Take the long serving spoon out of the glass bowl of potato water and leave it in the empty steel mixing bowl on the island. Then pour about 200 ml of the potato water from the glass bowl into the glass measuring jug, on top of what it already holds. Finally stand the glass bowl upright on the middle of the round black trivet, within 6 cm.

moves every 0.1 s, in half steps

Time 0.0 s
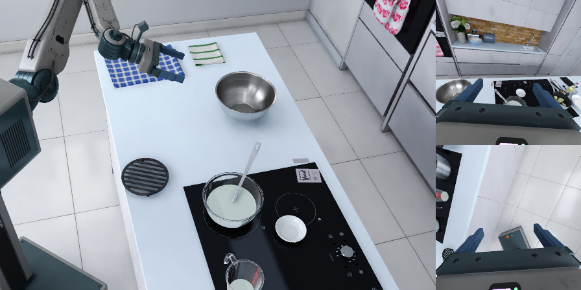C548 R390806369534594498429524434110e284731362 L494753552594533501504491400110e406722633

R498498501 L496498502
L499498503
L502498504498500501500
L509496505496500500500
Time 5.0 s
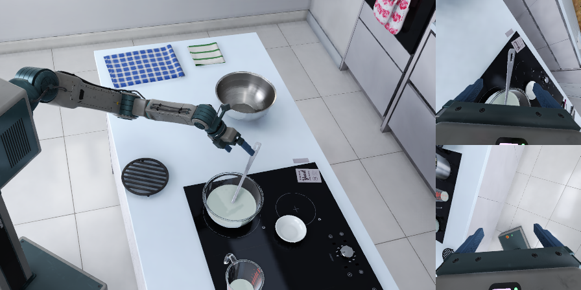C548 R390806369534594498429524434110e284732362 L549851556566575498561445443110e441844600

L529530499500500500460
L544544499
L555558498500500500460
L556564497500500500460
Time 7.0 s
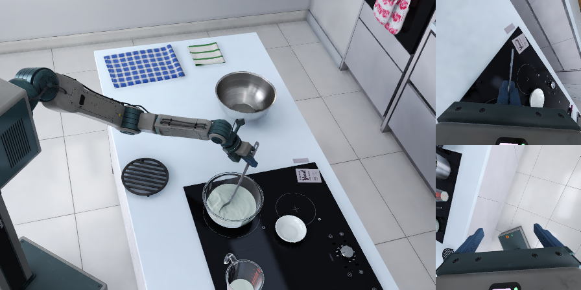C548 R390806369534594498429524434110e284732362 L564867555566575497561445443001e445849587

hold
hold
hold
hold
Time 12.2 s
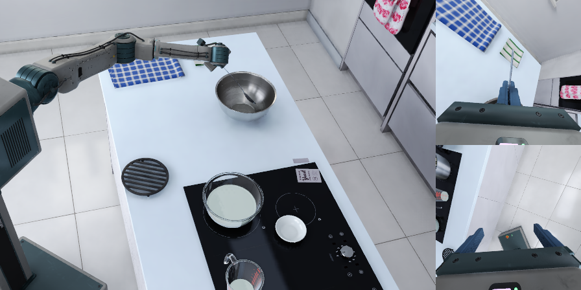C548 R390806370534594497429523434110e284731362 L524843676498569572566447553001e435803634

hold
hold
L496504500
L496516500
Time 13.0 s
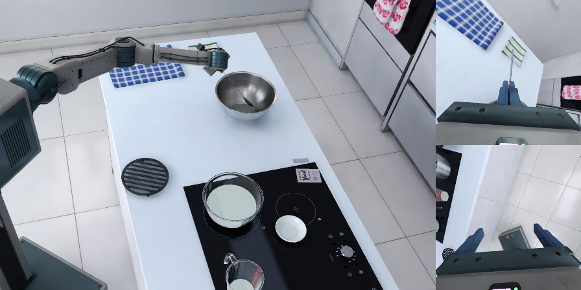C548 R390806370534594498429524434110e284731362 L524849676498569572566447553001e435808632

L496562497
L497546499
L496528500
L496514500500500500540
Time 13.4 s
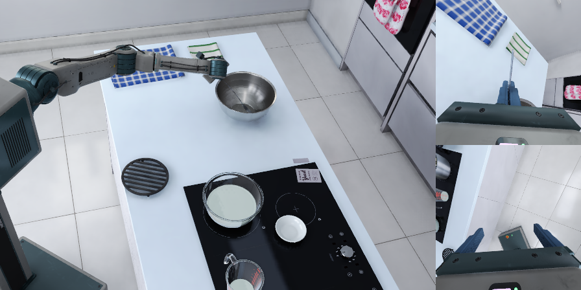C548 R390806370533594497429523434110e284731362 L524860676497569572566447553001e435814630

L497506499500500500540
L496500497500500500540
L497498499499500498540
L497496499500500500539
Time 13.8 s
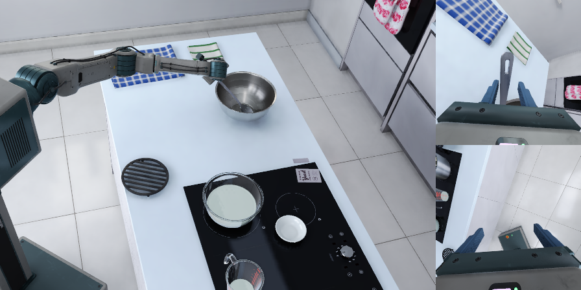C548 R390806370534594498429524434110e284731362 L524861675497569572566447553049e435815629

hold
L497496499500500500500
hold
hold
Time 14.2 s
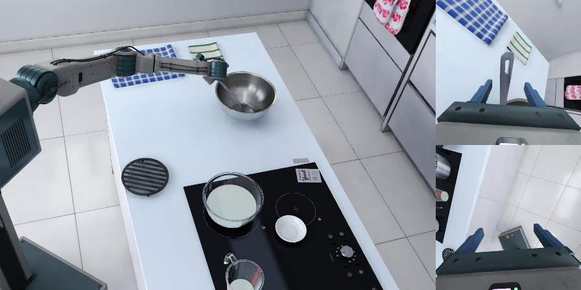C548 R390806370534594498429524434110e284731362 L524861675497569572566447553070e435815629

hold
L497490493
L496480482
L499464465
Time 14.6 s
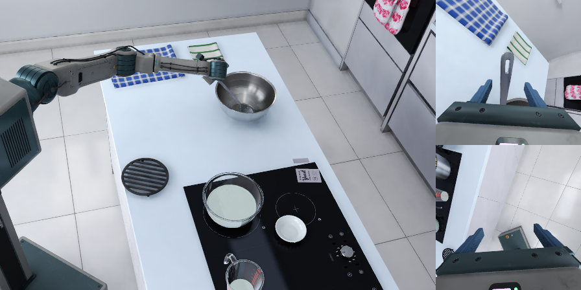C548 R390806370534594498429523434110e284731362 L524860675497569572566447553070e435815629

L499450447
L500440427496498497500
L499438411491494495500
L499448396483490493500
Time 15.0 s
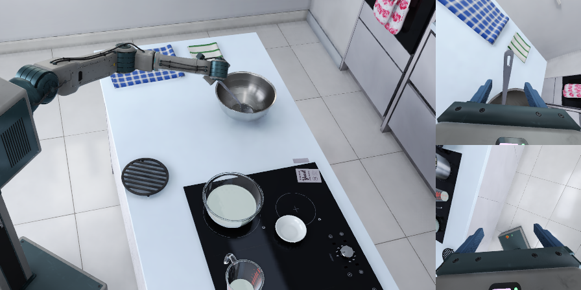C548 R390806370534594497429523434110e284731362 L524852665498570571565447554070e435812630

L500462389477486489500
L498480381469482486500
L500490376465478483503
L500494371462476481500
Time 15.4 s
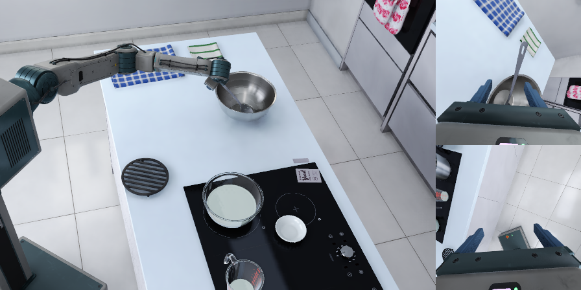C548 R390806370534594498429523434110e284731362 L525848649497578563558450565070e437812629

L501496369460476482497
L502496368460476482500
L505498369460476482492
L508502369460476482500
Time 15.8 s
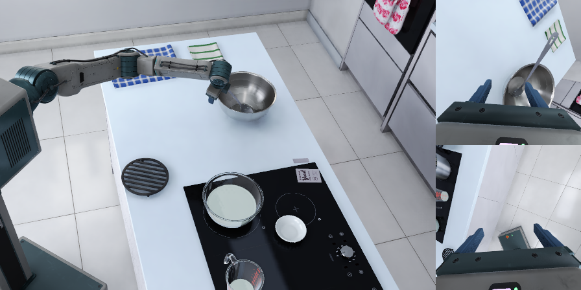C548 R390806370534594497429523434110e284731362 L526848626500590543542461582073e440815625

L508506369460476482490
L510506369460476482500
L510506369461476479500
L509506367461476479500
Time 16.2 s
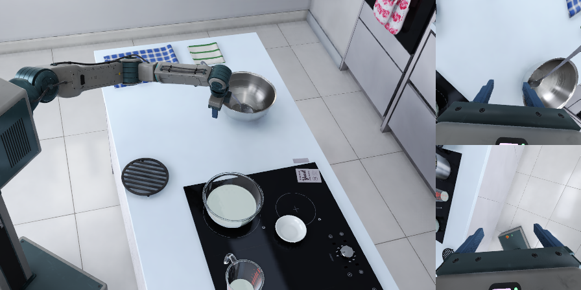C548 R390806370534594498429523434110e284731362 L528849606505597523527476593063e442820621

L507506368462476481496
L507506368460478482500
L509504367460478482500
L509504367460478482500
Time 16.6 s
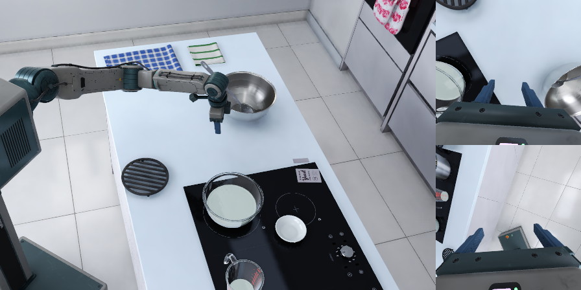C548 R390806370534594498429524434110e284731362 L530851585514599504513494599059e443825617

L509504367460476482496
L509504371460476482500
L507506377462478481500
L509514387464480482500
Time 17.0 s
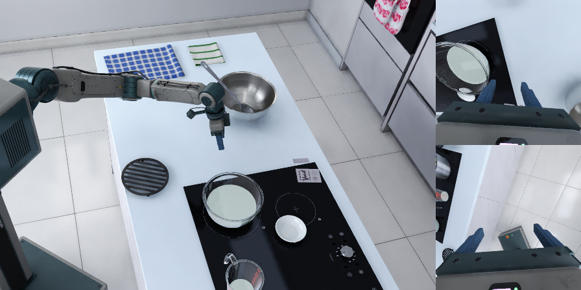C548 R390806369534594498429524434110e284731362 L532852564525596486501515599055e443831612

L512522401470482484500
L513534422477486489500
L513544445485492492500
L511544468
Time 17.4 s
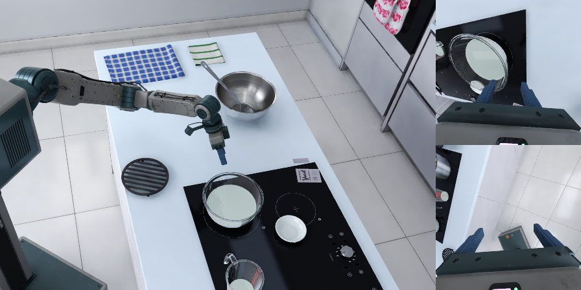C548 R390806369534594498429524434110e284732362 L534857550533591475494528596055e442839605

L507536483
L504520494
hold
hold
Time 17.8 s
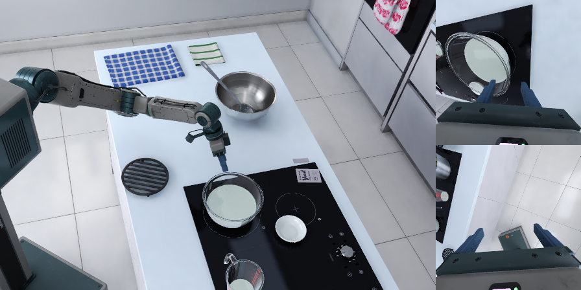C548 R390806369534594498429524434110e284732362 L535861548534590474494530595055e441842603

hold
hold
hold
L499498503
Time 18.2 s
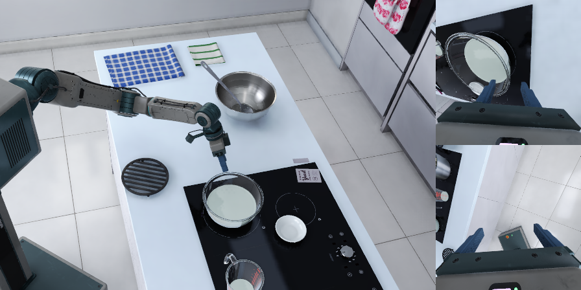C548 R390806369534594498429524434110e284732362 L535862548534590474494530595055e441842603

L500498504
hold
L499498503
hold
